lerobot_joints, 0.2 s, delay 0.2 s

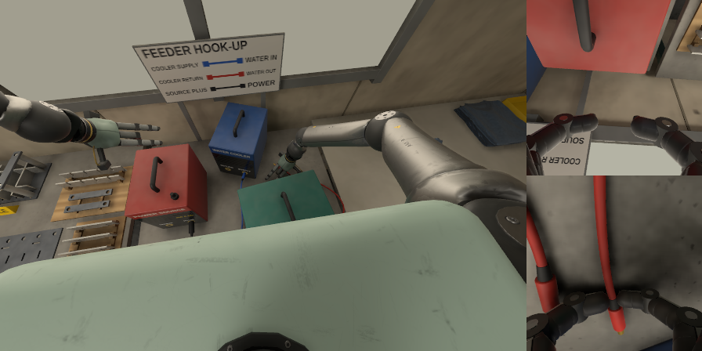R joints 64 26 -115 65 -36 -3 1, 547 -177 1, 11 17 -98, -64 77 7, 6, tips 0 -14 128, 23 102 129, 0 10 131, -23 102 129. L joints 93 78 -92 123 -69 -19 42, 532 372 388, 50 0 -87, 0 100 0, 30, tips 0 25 129, 23 -103 129, 0 -23 130, -23 -102 129. Torso joints 941. Base. Camera 116 -8 846, 44 -7 -90, -15 -99 0
{"right_j1.pos": 63.6, "right_j2.pos": 26.3, "right_j3.pos": -115.3, "right_j4.pos": 64.6, "right_j5.pos": -35.6, "right_j6.pos": -3.3, "right_j7.pos": 0.9, "right_grip.pos": 5, "right_thumb_x.pos": 0.0, "right_thumb_y.pos": -13.6, "right_thumb_z.pos": 128.0, "right_index_x.pos": 23.0, "right_index_y.pos": 102.4, "right_index_z.pos": 129.1, "right_middle_x.pos": 0.0, "right_middle_y.pos": 10.1, "right_middle_z.pos": 130.9, "right_ring_x.pos": -23.0, "right_ring_y.pos": 102.4, "right_ring_z.pos": 129.2, "left_j1.pos": 93.3, "left_j2.pos": 78.2, "left_j3.pos": -91.9, "left_j4.pos": 123.5, "left_j5.pos": -68.7, "left_j6.pos": -19.4, "left_j7.pos": 41.6, "left_grip.pos": 24, "left_thumb_x.pos": 0.0, "left_thumb_y.pos": 24.8, "left_thumb_z.pos": 128.8, "left_index_x.pos": 23.0, "left_index_y.pos": -103.0, "left_index_z.pos": 128.8, "left_middle_x.pos": 0.0, "left_middle_y.pos": -22.9, "left_middle_z.pos": 130.5, "left_ring_x.pos": -23.0, "left_ring_y.pos": -102.3, "left_ring_z.pos": 129.3, "t1.pos": 940.8, "forward.pos": 0.0, "left.pos": 0.0, "turn_left.pos": 0.0}

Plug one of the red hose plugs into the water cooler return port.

{"right_j1.pos": 64.7, "right_j2.pos": 27.7, "right_j3.pos": -114.8, "right_j4.pos": 67.4, "right_j5.pos": -36.6, "right_j6.pos": -4.1, "right_j7.pos": 1.5, "right_grip.pos": 0, "right_thumb_x.pos": 0.0, "right_thumb_y.pos": 3.9, "right_thumb_z.pos": 116.6, "right_index_x.pos": 23.0, "right_index_y.pos": 96.4, "right_index_z.pos": 134.1, "right_middle_x.pos": 0.0, "right_middle_y.pos": -18.2, "right_middle_z.pos": 107.8, "right_ring_x.pos": -23.0, "right_ring_y.pos": 96.4, "right_ring_z.pos": 134.2, "left_j1.pos": 93.3, "left_j2.pos": 78.2, "left_j3.pos": -91.9, "left_j4.pos": 123.6, "left_j5.pos": -68.8, "left_j6.pos": -19.4, "left_j7.pos": 41.7, "left_grip.pos": 24, "left_thumb_x.pos": 0.0, "left_thumb_y.pos": 24.9, "left_thumb_z.pos": 128.7, "left_index_x.pos": 23.0, "left_index_y.pos": -102.9, "left_index_z.pos": 128.9, "left_middle_x.pos": 0.0, "left_middle_y.pos": -22.8, "left_middle_z.pos": 130.6, "left_ring_x.pos": -23.0, "left_ring_y.pos": -102.3, "left_ring_z.pos": 129.4, "t1.pos": 940.7, "forward.pos": -0.2, "left.pos": 0.1, "turn_left.pos": 0.0}
